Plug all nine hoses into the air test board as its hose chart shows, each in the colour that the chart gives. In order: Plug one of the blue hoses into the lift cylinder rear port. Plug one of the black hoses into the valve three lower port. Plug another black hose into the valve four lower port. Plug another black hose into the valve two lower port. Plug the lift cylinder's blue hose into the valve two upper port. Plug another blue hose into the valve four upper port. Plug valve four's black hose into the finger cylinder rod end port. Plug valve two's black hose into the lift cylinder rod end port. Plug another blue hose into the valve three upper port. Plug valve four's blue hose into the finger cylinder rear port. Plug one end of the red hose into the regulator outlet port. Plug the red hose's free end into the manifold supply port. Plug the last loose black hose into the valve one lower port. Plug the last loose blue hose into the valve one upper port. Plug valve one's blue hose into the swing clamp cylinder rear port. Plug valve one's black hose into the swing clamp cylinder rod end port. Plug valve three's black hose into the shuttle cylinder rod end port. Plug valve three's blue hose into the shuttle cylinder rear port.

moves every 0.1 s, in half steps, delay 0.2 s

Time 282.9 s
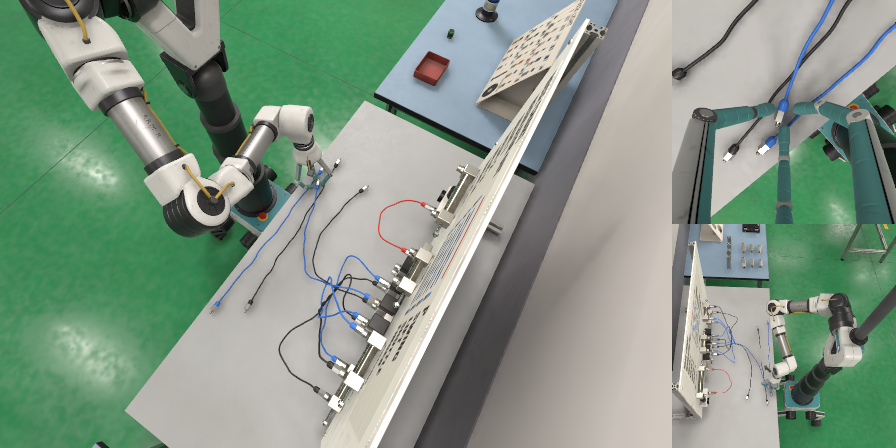C567 R482754395513599496406514532026t500481699i517510699m484510699e430653324

R500506502t500504499i495497499m504497499
R500506500t500502500i499499500m501499501
R500506500t500503499i496498498m504497499
Rt500499500i501501500m499500501
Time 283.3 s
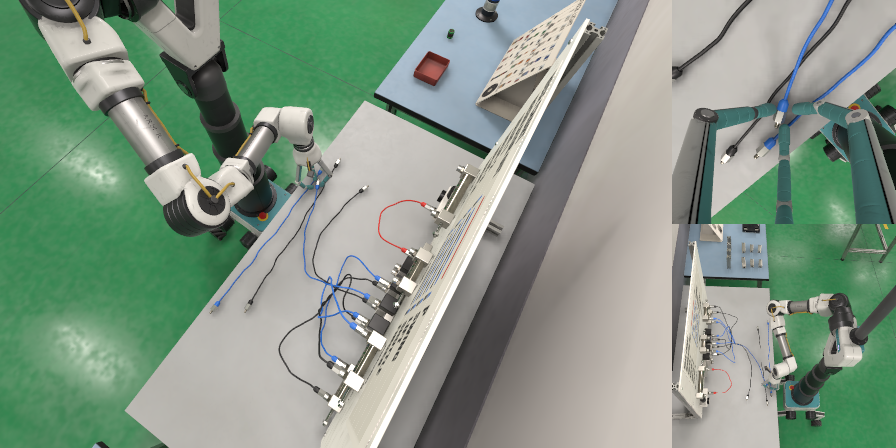C567 R482755396513599496406514532022t500483699i515509699m485509699e430654324

Rt500504501i497498501m502498501
R500506498t500503501
Rt500499500
Ri501500500m502498501
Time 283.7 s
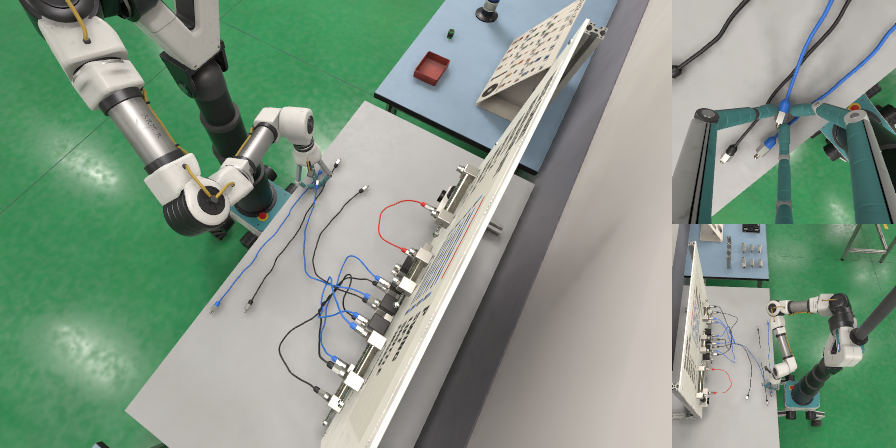C567 R482755396513599496406514532019t500484699i513508699m486508698e430654324

Rt500503499i497498499m500500501
R501506496498502500500t500509498i491495496m506496498
Rt500514496i485491494m512492496
Rt500514496i485490494m513491495
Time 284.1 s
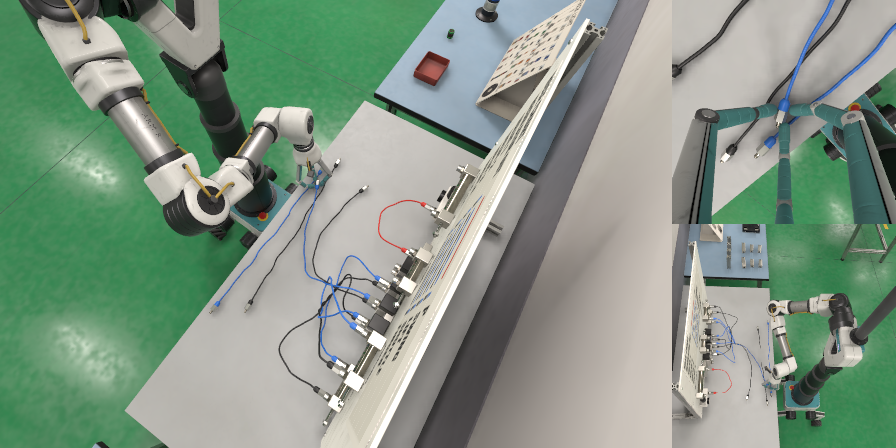C567 R482755396513599496406514532018t500484699i512507700m487508699e430654324

Rt500507498i495495498m506496498
hold
hold
R499508496498500502500t500506498i498495499m505496499
R499512494t500501499i502498500m502498500
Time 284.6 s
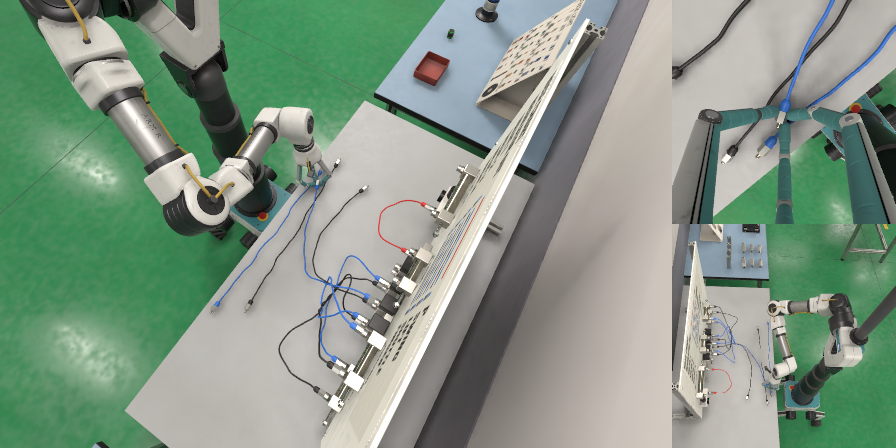C567 R482755396513599496406514533012t500487699i506507698m488508698e430654324

Rt500497500i508501501m498500501
R499514494t500496501i509502502m497501502
Rt500496501i510502502m496501502
Rt500501500i501499501m498500502
Rt500507498i492495498m505497500
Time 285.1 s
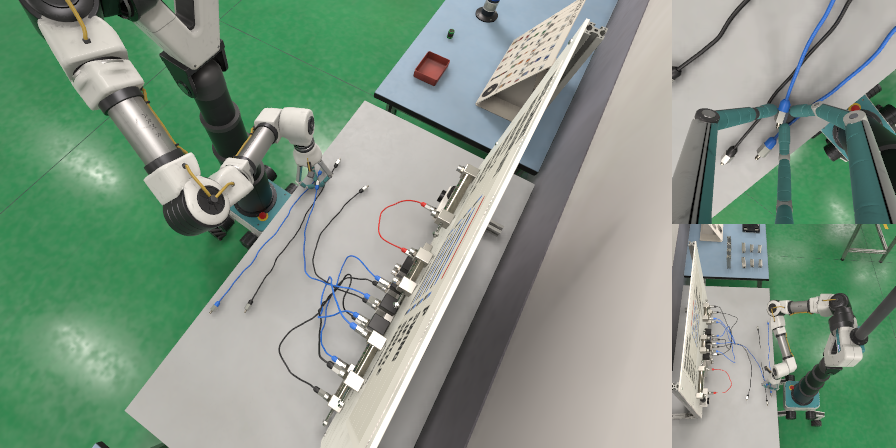C567 R482756396513599496406513532019t500483699i513508699m487508697e430654324

R499512494496500499500t500513496i485491495m511493497
Rt500513496i484490494m514492496
Rt500513495i487490494m514492496
Rt500512496
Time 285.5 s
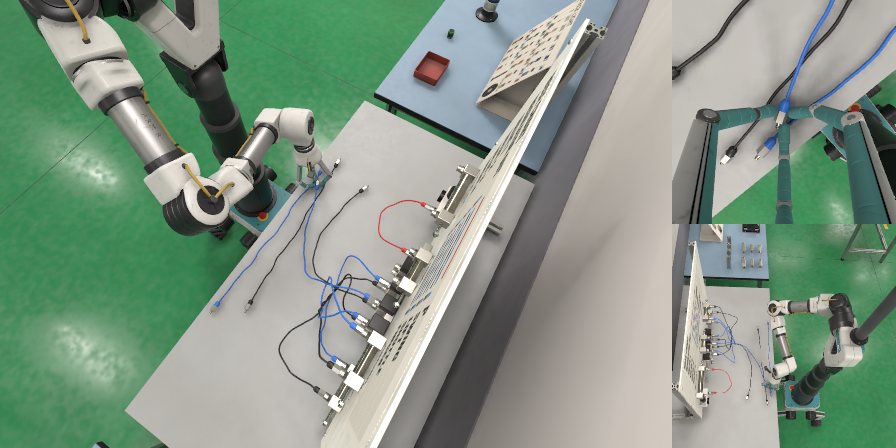C567 R482756396513599496406514532014t500485699i508507698m488507696e430654324

hold
Ri491491496m512493497
Rt500505499i498495500m505497501
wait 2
R499506494t500507498i497494498m506496499
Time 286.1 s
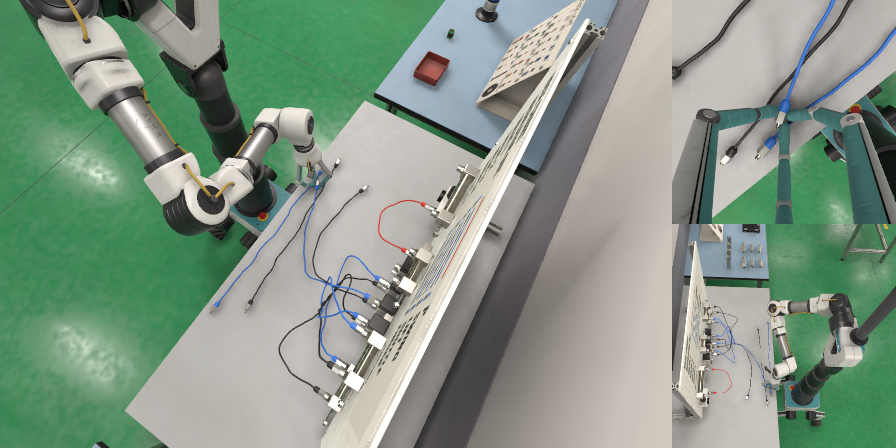C567 R482756396513599496406514532013t500485699i506508697m488507697e430654324

R499498494t500509497i495493497m508495498
R503486494498504502500
R509476493498508502500t500506498i498495499m505497499
R521476493498518500500m504497499
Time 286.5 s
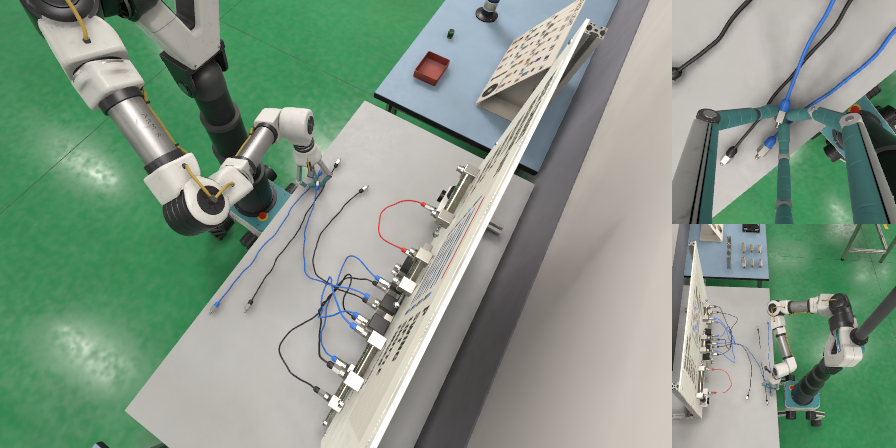C567 R482756395513599496406514532011t500486699i505507697m489507697e430654324

R536482491498530500500t500506499i496494498m504497499
R546492486498538500500t500507498i493493497m505496499
R553496483500544500500t500508498i492493496m506496498
R553500481500544500500t500507498i492494497m506496498
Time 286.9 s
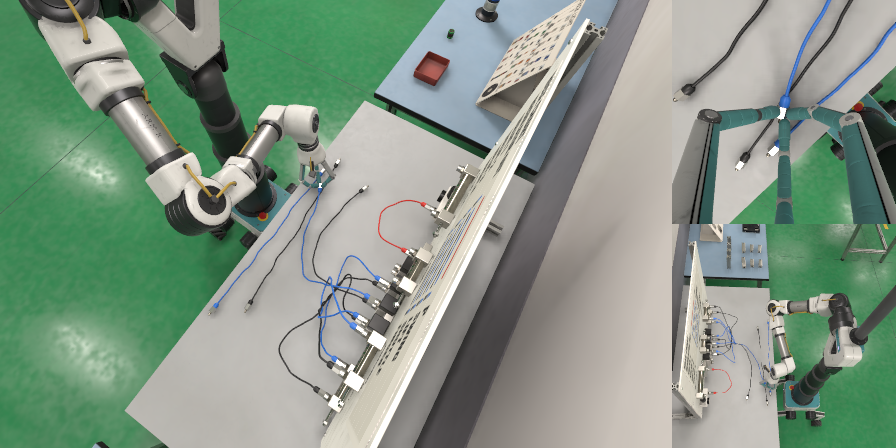C567 R486753393512599493411514543007t500488698i507507698m493505696e431653324

R549504485500540498500t500507498i491495496m508496497
R538510489498530498500t500495503i504502503m496503503
R521510495498518500500t500498503i501500503m498502503
Rt500500502m500501503
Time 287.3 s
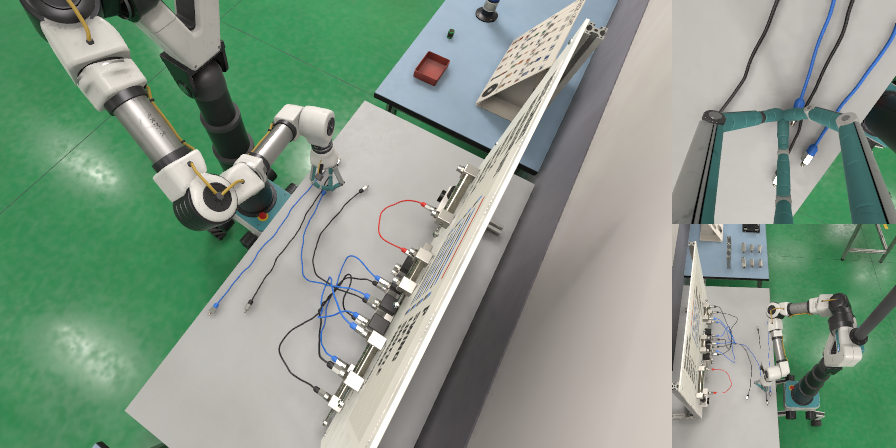C567 R495753390510599491423514563000t500494697i504503697m494502696e433655327

Rt500504500i497498500m502499501
R500500502t500505500i497498500m504498500
Rt500505500m505498500
Rt500504499i494497498m506497498
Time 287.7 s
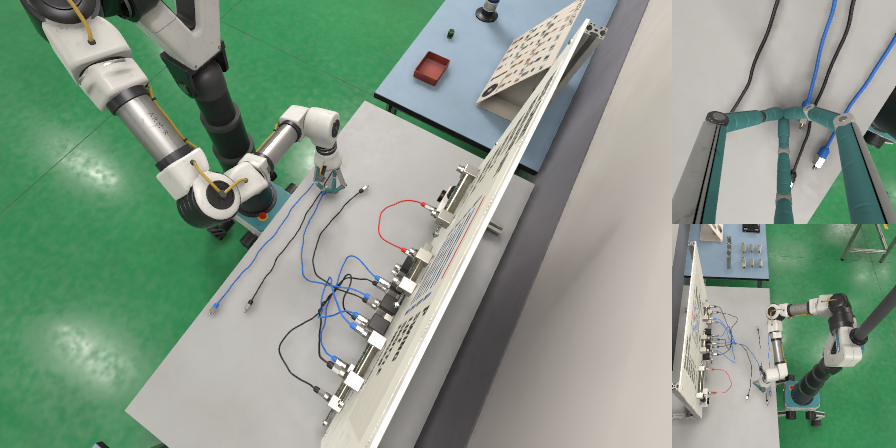C567 R496754389510599490427514567001t500493699i505503700m493503700e434656329

R501500504t500505498i492495497m507496497
R503504507502502498500t500506498m507496497
R503506507i492495497
R503508507
R501506506
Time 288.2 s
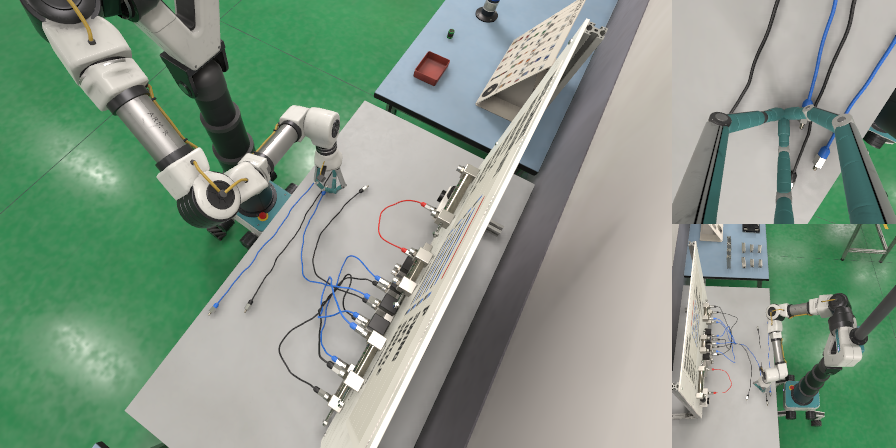C567 R497755389510599490427514567000t500494700i504503700m495503700e434657329

R501504506
R499502504
hold
hold
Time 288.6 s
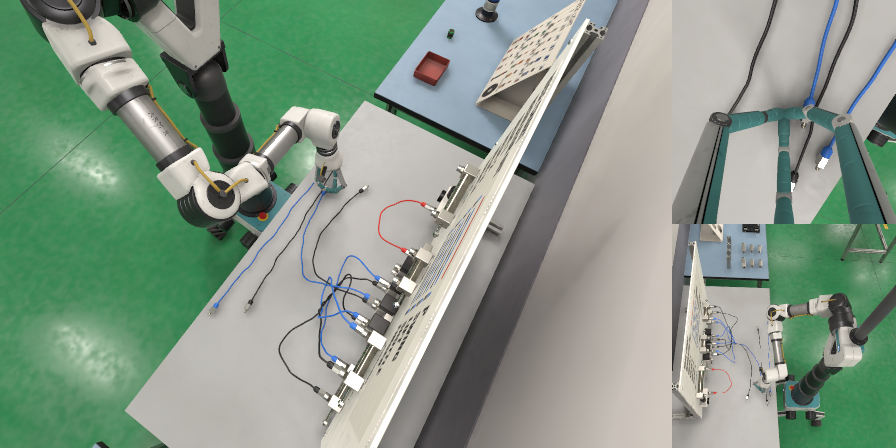C567 R497756390510599491427514567000t500495700i504503700m495503700e434657330

R500494502t500504498i493496498
R498484502t500500498i498499498m502499498
R491468493498504498500t500493499i505504499m496503499
R482454481494508497500t500490500i509506499m492505500
R465444461488514496500
R448442442483520493500
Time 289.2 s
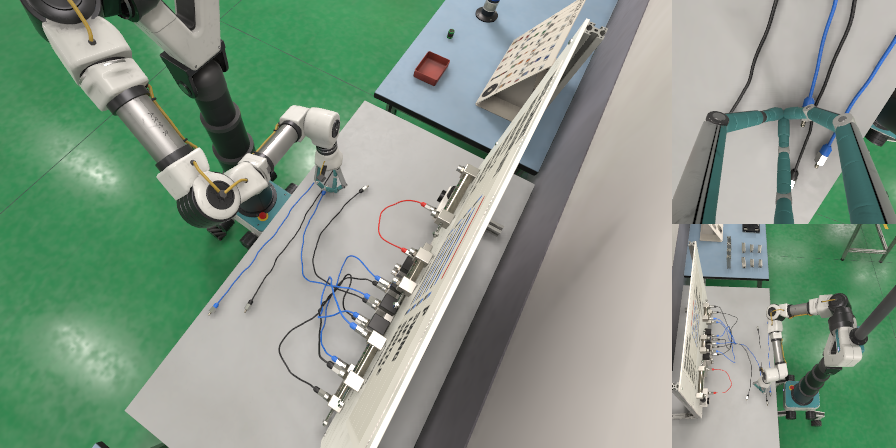C567 R497754390510599491428514568001t500492699i505503699m494503699e433657329

R434444426479526493500t500499500i501500500
R425450416475530490500t500501500
R424458410473534490500
R423468406471534490500
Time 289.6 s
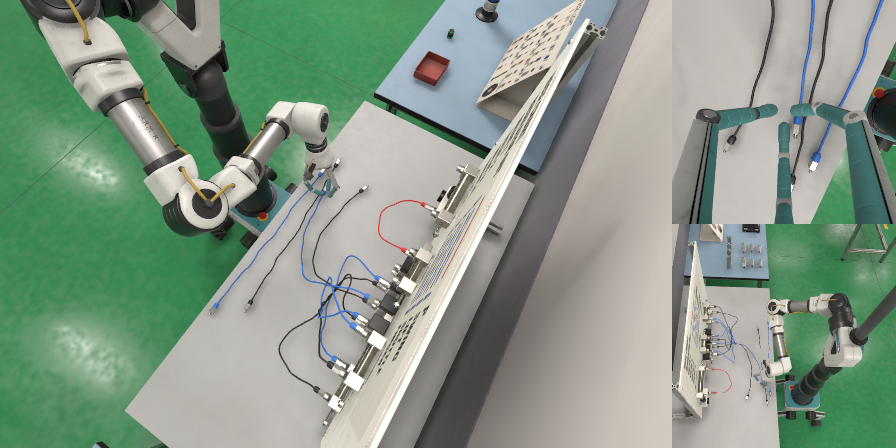C567 R490745381512598482435522573019t500484700i513508699m487508700e428654323

R423480402471536490500
R423486400471536490500
R423492400471536490500
R424494398471536490500e437496475
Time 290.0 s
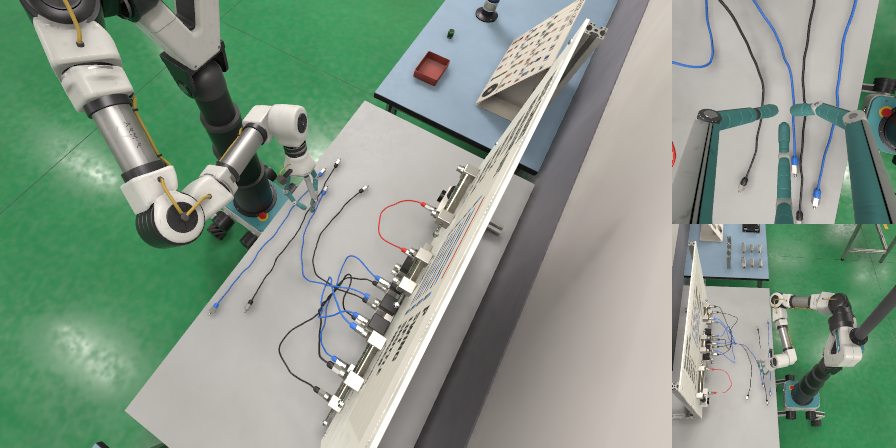C567 R477739364513593465452537580018t500485700i513508699m487508700e417653316

R424494398471536490500e439494477
R428496399471536490500e441492477
R431502405473534492500
R436508410475530492500
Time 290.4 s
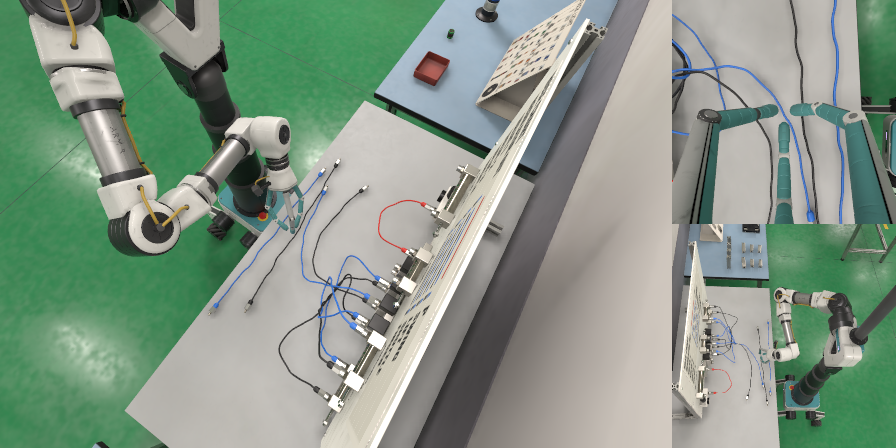C567 R464737346509585449471551581018t500485700i513508699m487508700e406653312

R443516417477526493500
R449522422479524493500
R452528426481522493500
R454528429483520493500
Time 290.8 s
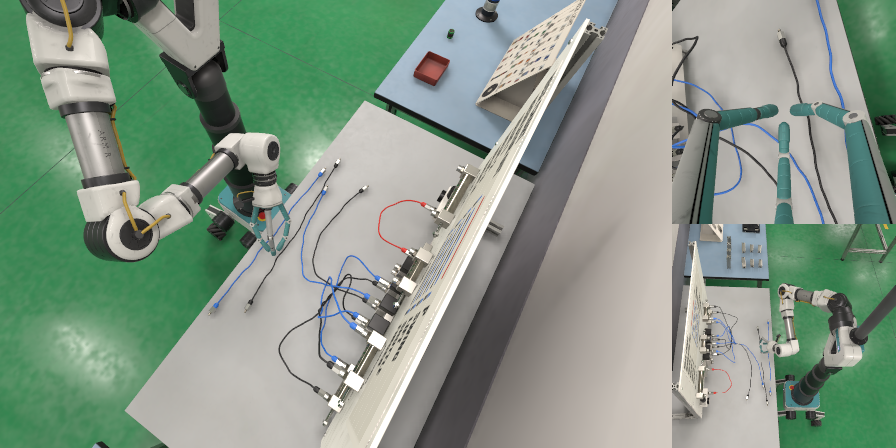C567 R453738329503577436488564576018t500485700i513508699m487508700e397652309

R457528433483520493500
R460526438485518494500
R469522449488514496500
R477516464492510497500e486496496
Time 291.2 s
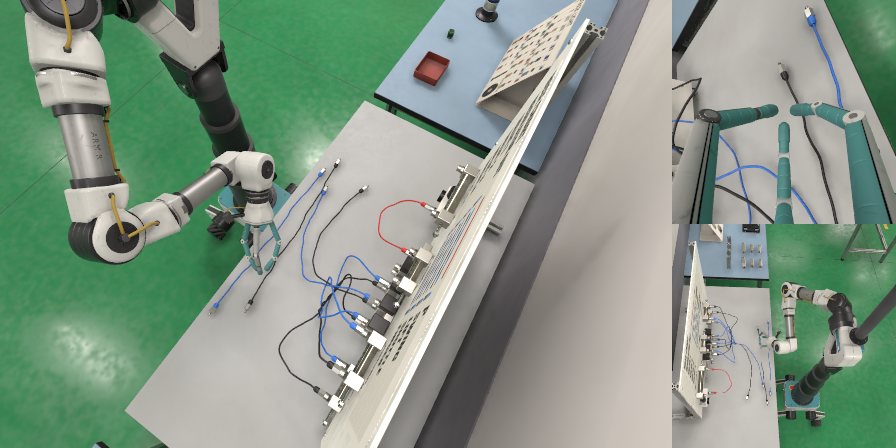C567 R445743317497570429499571570018t500485700i513508699m487508700e391653309

R487508480494506499500e494496497
Re498496498
hold
hold
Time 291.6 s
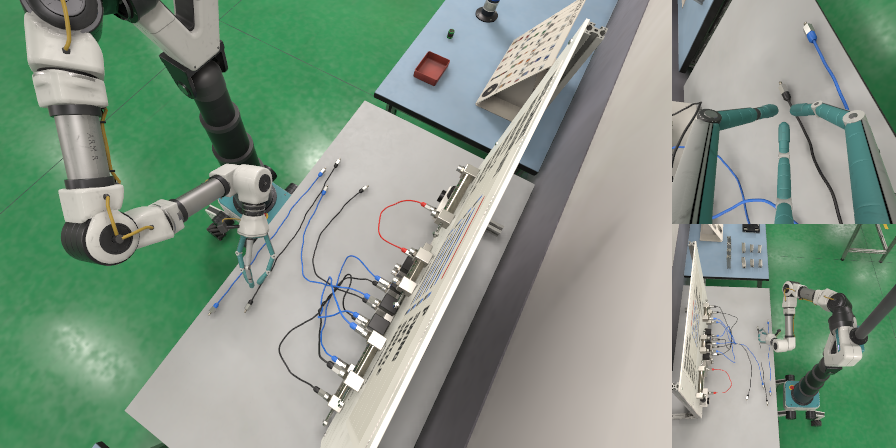C567 R440746309493566425506575566018t500485700i513508699m487508700e388653309

R499506496498502500500
R500514488
R499528478496504499500
R498536469494506499500
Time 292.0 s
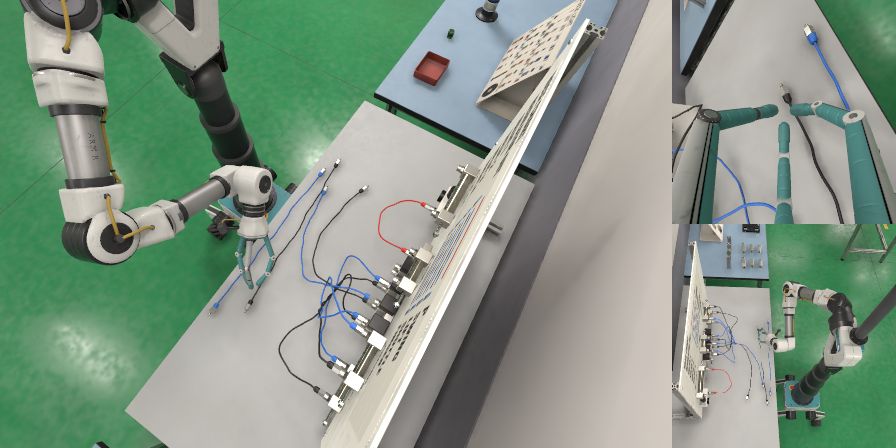C567 R440746308493565425506576565018t500485700i513508699m487508700e389653309

R498538471
R499532480
R500524488
R499516496
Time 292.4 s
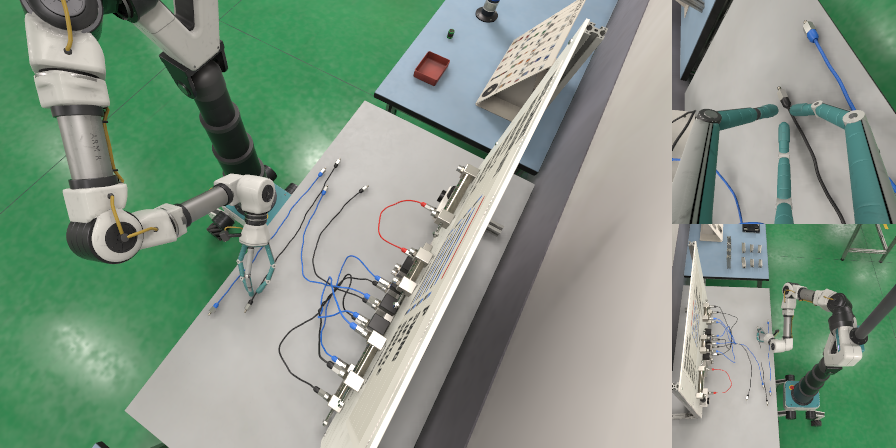C567 R439751304491563423508577563018t500485700i513508699m487508700e390655310

R498510498
Rt500503500i498499500m503498500
R500502502t500505500i496498500m505498500
R500502502t500505500m505498500
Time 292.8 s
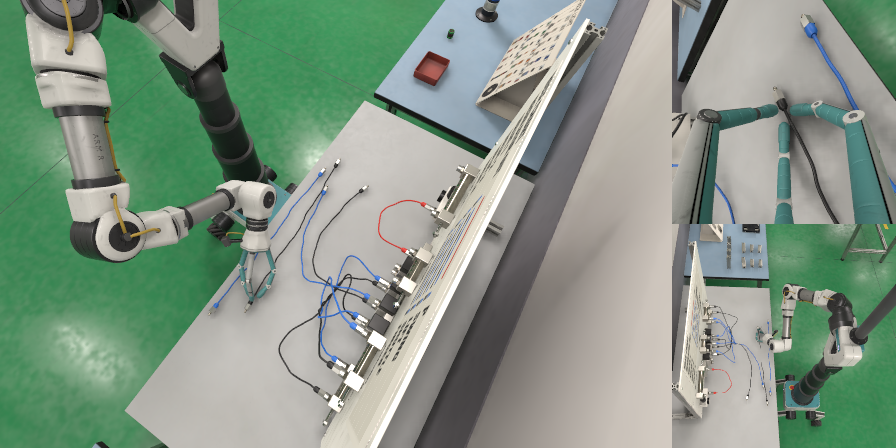C567 R439755302491563423508578563018t500485700i513508699m487507700e390656311

R500504502i497499501
Rt500505498i495497498m506497497
Rt500510496i488494495m513493495
Rt500499501i499502501m500502501
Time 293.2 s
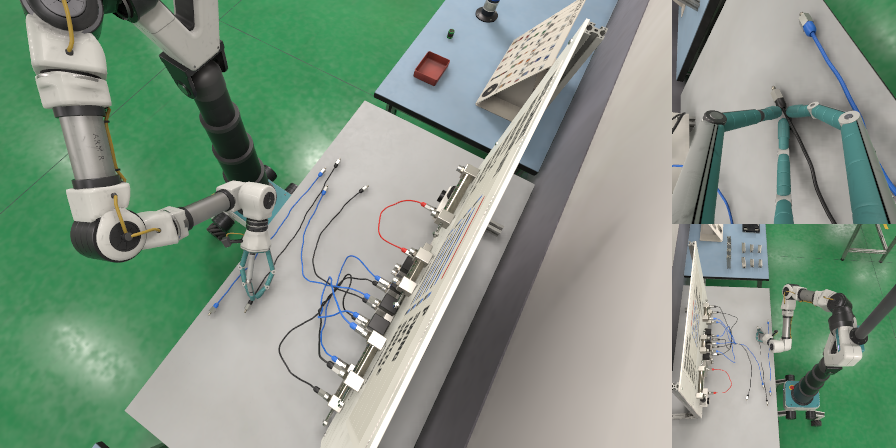C567 R439756302491563423508577563006t500490700i509504699m492504699e390656311

Rt500498501i500502501m499502501
R500498502t500504499i493498498m507497498
Rt500513495i483492493m517492493
Rt500518492i476488488m524488488
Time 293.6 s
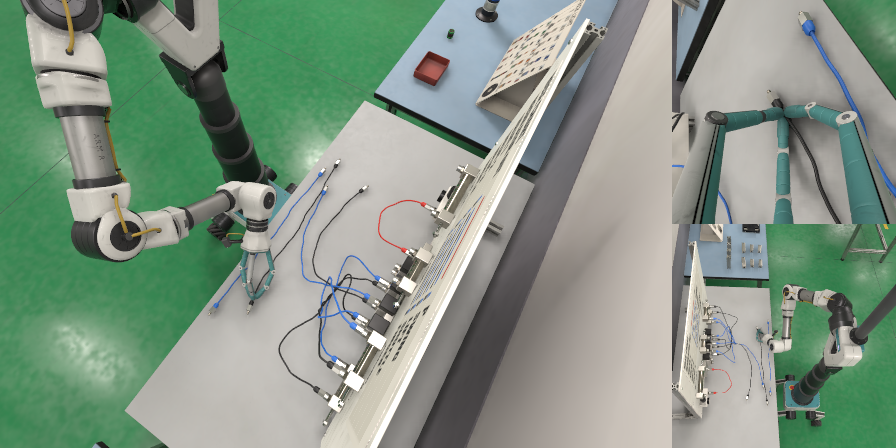C567 R439756302491563423508577563003t500492699i508503699m493503699e390656311

Rt500517493
hold
Ri478488489
Rm522488489
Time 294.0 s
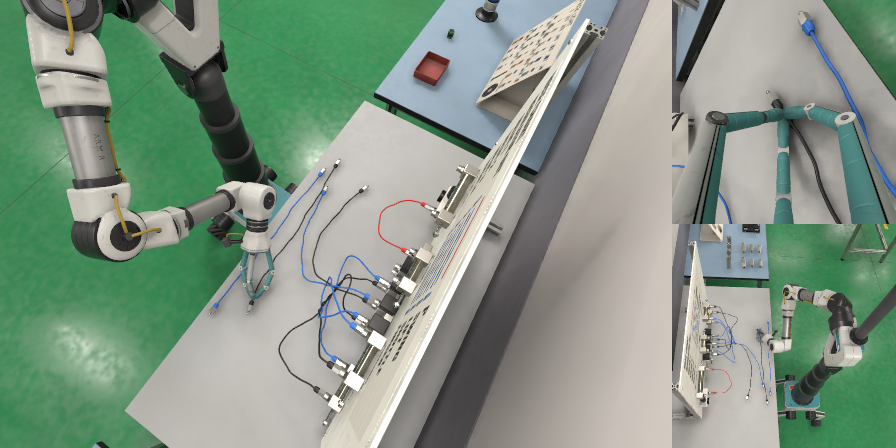C567 R439756302491563423508577563000t500495698i506502698m495502698e390656311

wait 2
R502492502
R504482503
R511462508498496500500
R522440513498490500500e501474482
R539420522500482500500e505464477
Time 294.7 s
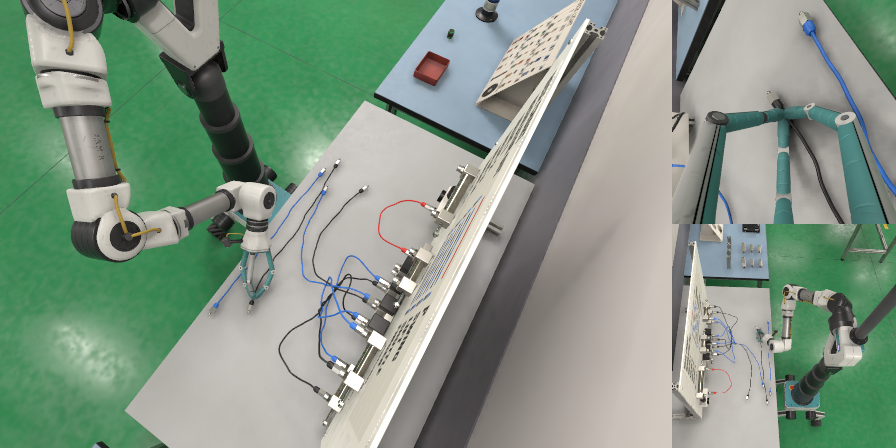C567 R439755302491563423508577563000t500495698i506502698m495502698e390656311

R553406528500474500500
R563404537498466500500
R570408544498462500500
R577412552498458500500
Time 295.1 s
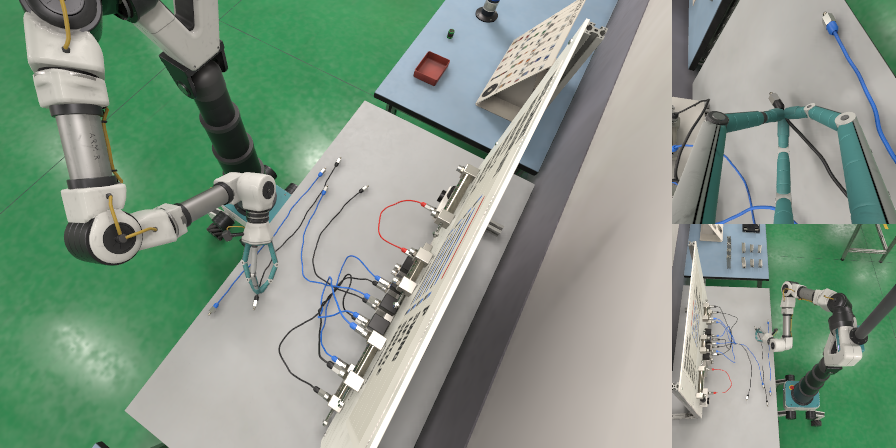C567 R445744304498563423503577563000t500495698i506502698m495502698e391651308

R581416556498454500500
R583420556496452499500e531462484
R585426555496452499500e533462484
R587438553498452500500e535460485
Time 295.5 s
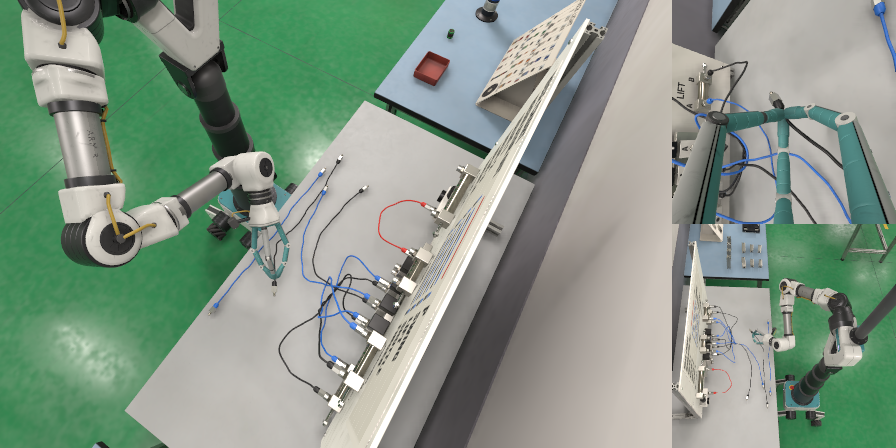C567 R459730312516563424488578562000t500495698i506502698m495502698e394646305

R592454552498452500500
R594468550498452498500
R594482546498450500500e510488497
R599488545498450498500
